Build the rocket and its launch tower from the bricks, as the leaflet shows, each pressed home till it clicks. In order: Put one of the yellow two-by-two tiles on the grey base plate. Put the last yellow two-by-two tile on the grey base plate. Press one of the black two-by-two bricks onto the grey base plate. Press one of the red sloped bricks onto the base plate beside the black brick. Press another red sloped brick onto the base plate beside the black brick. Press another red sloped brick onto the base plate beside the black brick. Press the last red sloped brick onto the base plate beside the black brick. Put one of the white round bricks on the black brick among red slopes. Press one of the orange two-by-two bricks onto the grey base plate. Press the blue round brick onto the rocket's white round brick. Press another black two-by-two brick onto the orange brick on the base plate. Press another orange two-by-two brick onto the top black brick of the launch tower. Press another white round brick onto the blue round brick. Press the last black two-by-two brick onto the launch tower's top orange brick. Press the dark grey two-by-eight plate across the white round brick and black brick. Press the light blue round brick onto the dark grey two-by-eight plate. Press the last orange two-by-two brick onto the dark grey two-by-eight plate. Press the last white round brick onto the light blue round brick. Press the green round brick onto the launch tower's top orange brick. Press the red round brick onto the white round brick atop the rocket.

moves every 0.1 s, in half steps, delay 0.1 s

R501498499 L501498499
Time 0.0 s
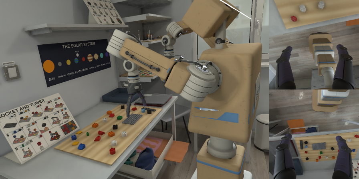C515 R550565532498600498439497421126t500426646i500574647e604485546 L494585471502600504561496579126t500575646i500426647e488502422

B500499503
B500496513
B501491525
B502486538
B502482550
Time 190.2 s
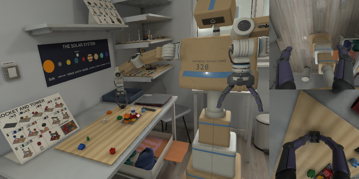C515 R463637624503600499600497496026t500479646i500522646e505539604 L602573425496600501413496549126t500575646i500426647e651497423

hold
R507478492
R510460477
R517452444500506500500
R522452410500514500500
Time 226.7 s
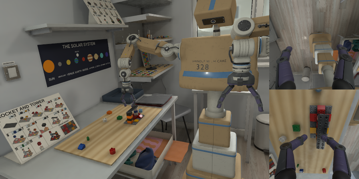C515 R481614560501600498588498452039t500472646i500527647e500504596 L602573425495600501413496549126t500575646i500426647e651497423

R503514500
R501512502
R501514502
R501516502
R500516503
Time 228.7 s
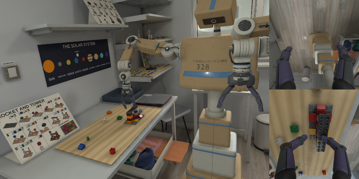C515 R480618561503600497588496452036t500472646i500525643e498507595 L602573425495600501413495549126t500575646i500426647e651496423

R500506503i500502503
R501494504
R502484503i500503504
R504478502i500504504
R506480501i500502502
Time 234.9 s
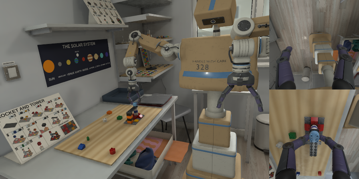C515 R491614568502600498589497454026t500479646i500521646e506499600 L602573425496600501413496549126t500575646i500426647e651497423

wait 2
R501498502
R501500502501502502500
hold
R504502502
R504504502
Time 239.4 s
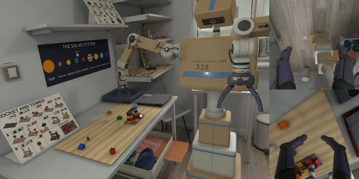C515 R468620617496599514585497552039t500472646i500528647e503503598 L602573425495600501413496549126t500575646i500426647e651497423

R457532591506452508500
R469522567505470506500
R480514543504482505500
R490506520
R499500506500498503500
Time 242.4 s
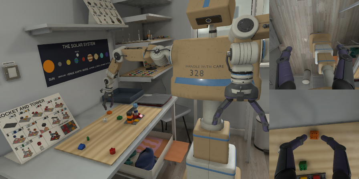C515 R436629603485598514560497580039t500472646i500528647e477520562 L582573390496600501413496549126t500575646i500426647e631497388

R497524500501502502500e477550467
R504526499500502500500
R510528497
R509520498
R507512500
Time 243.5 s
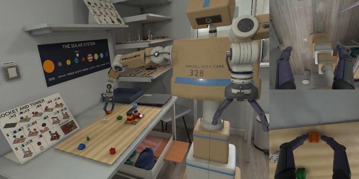C515 R436638603485598515561497579039t500472646i500527647e474535556 L582573390496600501413496549126t500575646i500426647e631497388

Rt500511500i500488500
Rt500502499i500495498
Rt500505497i500489495
Rt500509495i500483492
Rt500511496i500485494
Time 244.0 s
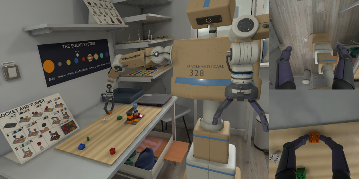C515 R436638603485598515561497579028t500478646i500522647e474535556 L582573390496600501413496549126t500575646i500426647e631497388

Rt500513496i500484495
hold
hold
hold
hold
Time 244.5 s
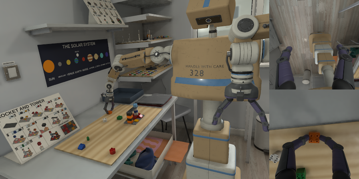C515 R436638603485598515561497579026t500479646i500521647e474535556 L582573390496600501413496549126t500575646i500426647e631497388

hold
R503496498
hold
hold
R508476497
R516458488500504500500e507414520 Le496502501
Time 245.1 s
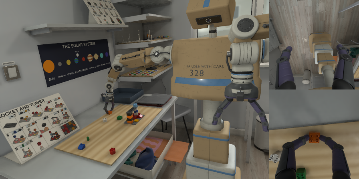C515 R436638603485598515561497579026t500479646i500522647e474534556 L582573390496600501413496549126t500575646i500426647e631497388

R539448462497520500500e517384522
R553448437499536498500e520390513
R565448417499552498500
R570452411500564497500
R573456411500572497500
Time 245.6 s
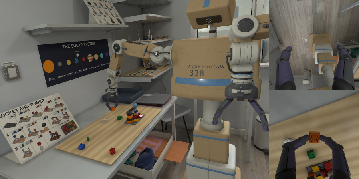C515 R448625589489598518581498559026t500479646i500522647e478508560 L582573390496600501413496549126t500575646i500426647e631497388

R574458413499578498500
R572456417499578498500
R572456417499580498500
R575456414500580497500
R576458412500576497500
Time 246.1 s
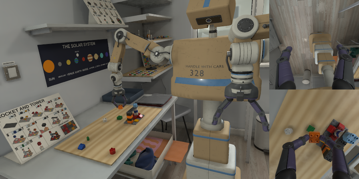C515 R466614565503598520600498496026t500479646i500522647e484493559 L582573390496600501413496549126t500575646i500426647e631497388

R569466419499564498500
R560478431499552498500
R543498454499534498500
R523516477499518498500
R508518491
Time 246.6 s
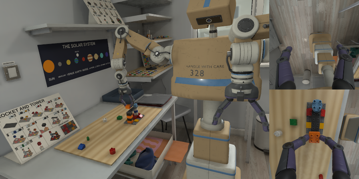C515 R481610547511598517588498453026t500479646i500522647e484491558 L582573390496600501413496549126t500575646i500426647e631497388

hold
hold
hold
R502506503502500499500t500513495i500479492
R500512507t500517494i500474489
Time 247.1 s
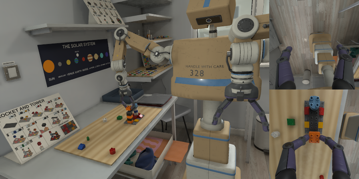C515 R481612547512598517588497453026t500479646i500522647e483493557 L582573390495600501413496549126t500575646i500426647e631497388

R502512506
R502506503i500474489
R503500500501500502500
hold
hold
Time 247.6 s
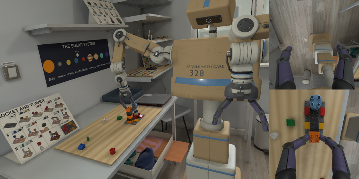C515 R481614547512598517588497453026t500479646i500521647e482495557 L582573390495600501413496549126t500575646i500426647e631497388

hold
hold
hold
R502498503
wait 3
R503498500
R502500499
R502502499
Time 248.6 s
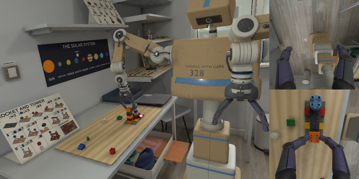C515 R480614548512598517588497453026t500479646i500521647e482495557 L582573390496600501413496549126t500575646i500426647e631497388

R503502500
R503504500
R503506500
R503508500
R503512500
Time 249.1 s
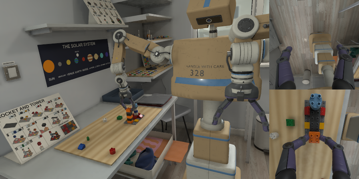C515 R480615547512598518588498453025t500479646i500521646e481496557 L582573390495600501413496549126t500575646i500426647e631497388

R503514500
R503512500498500501500
hold
hold
R501504502
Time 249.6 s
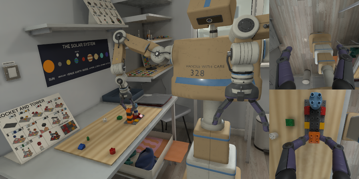C515 R480616547512598517588498453025t500479646i500521646e481497557 L582573390495600501413496549126t500575646i500426647e631497388

R501500502
R503500500
R503500500
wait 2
R503496500
hold
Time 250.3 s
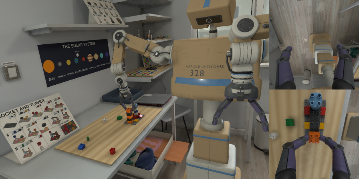C515 R480616547512598517588498453025t500479646i500521646e481496557 L582573390495600501413496549126t500575646i500426647e631497388

R503498500
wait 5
Rt500513496i500481494
Rt500504499i500494499
Rt500499500i500501500
Rt500497500i500503500
Rt500496500i500504500
hold
Rt500498500
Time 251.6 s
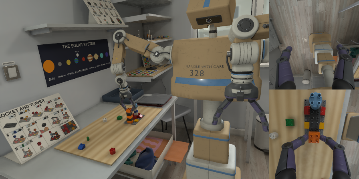C515 R480616547512598517588498453032t500475646i500524646e481496557 L582573390496600501413496549126t500575646i500426647e631497388

Rt500499500
Rt500499500i500501500
Ri500501500
Ri500501500
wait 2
R503478500t500499500i500501500
R497460502500504500500
R470452513497514502500
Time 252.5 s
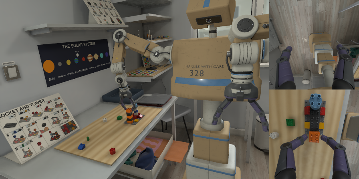C515 R480613547512598517588498453038t500472646i500527646e482495557 L582573390496600501413496549126t500575646i500426647e631497388

R440460523492526503500
R416492535489536506500
R403524541489544509500
R397542544490548510500
R399542542491548512500
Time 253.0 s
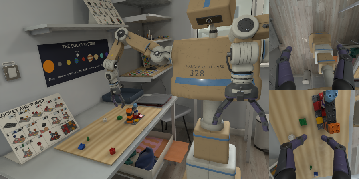C515 R458613555511599505568497427039t500472646i500527646e483496560 L581573390495600501413496549126t500575646i500426647e631497388

R399542542493546513500
R400544541493544513500
R414544536494536512500
R431544528497528510500
R458540517500518507500
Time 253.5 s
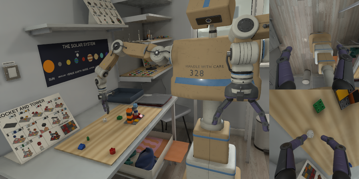C515 R434624564503600497539496408039t500472646i500527646e475514558 L582573390495600501413496549126t500575646i500426647e631497388

R482532506
R498516501501502504500
hold
hold
hold
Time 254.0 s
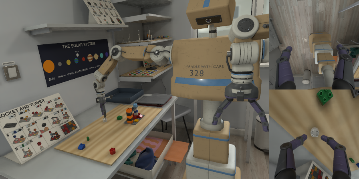C515 R431629565500600497536497407039t500472646i500527646e474519557 L582573390495600501413496549126t500575646i500426647e631497388

R503516500500504500500
R504534499500506500500
R506538498
R504528499
R503518500
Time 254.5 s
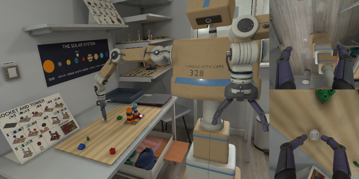C515 R431635565501600497533497406039t500472646i500527646e473523555 L582573390496600501413496549126t500575646i500426647e631497388

R503510500
hold
hold
R503498500500502500500
hold
hold
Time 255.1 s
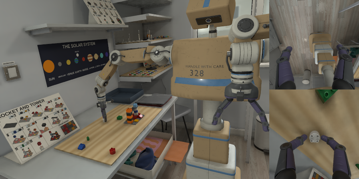C515 R431638565500600497533497406039t500472646i500527646e472526554 L582573390495600501413496549126t500575646i500426647e631497388

hold
R504496499
R504496499500498503500t500507500i500494500
Rt500513500i500488500
R503496500t500513500i500488500
Rt500501499i500497499
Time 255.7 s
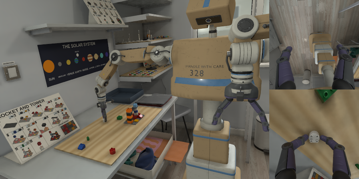C515 R432638564500600497533497406029t500478647i500523647e472525554 L582573390496600501413496549126t500575646i500426647e631497388

Rt500503498i500493497
Rt500507496i500488495
Rt500510496i500487495
hold
Rt500510497i500487496
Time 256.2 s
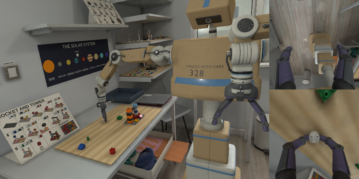C515 R431638564500600497533497406027t500479646i500522646e472525554 L582573390496600501413496549126t500575646i500426647e631497388

Ri500486496
hold
R503492500
R511476501
R524456502500502500500
R556438505500516500500
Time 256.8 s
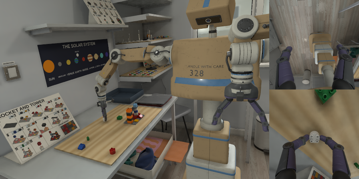C515 R432635565499600497533498406027t500479646i500522646e473523555 L582573390496600501413496549126t500575646i500426647e631497388

R586432507500530500500
R610430509499542498500e559410548
R617436508499548498500
R619440507499552498500
R619442507499554498500
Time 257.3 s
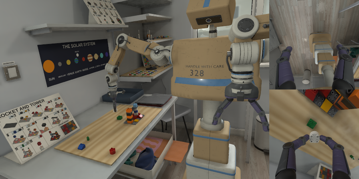C515 R456619566498600498502498400027t500479646i500522646e486501566 L582573390496600501413496549126t500575646i500426647e631497388

R620440509498554497500
R617440508498550497500
R612448508499544498500e575440503
R595464505499534498500e542448483
R565490506499522498500e503472478
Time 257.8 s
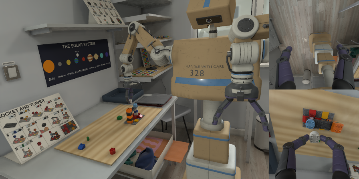C515 R484605568497600499460498408027t500479646i500522646e507484571 L582573390496600501413496549126t500575646i500426647e631497388

R532512503e476498485
R512516503499502498500e476510495
R505506504
hold
hold
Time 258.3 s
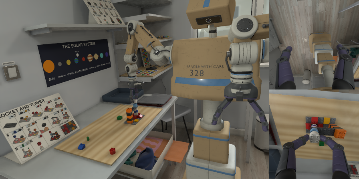C515 R490607568498600498454498411027t500479646i500522646e505481568 L581573390496600501413496549126t500575646i500426647e631497388

hold
hold
R501504502t500513496i500480493
R501510502498502501500t500515494i500477491e483510498
R503510500i500476491e480508493
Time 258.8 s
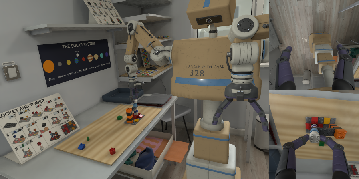C515 R490608568498600498453497412026t500480646i500522646e504482568 L582573390496600501413496549126t500575646i500426647e631497388

R503504500t500515494e483504491
R503500500e489502496
Re493502498
hold
hold
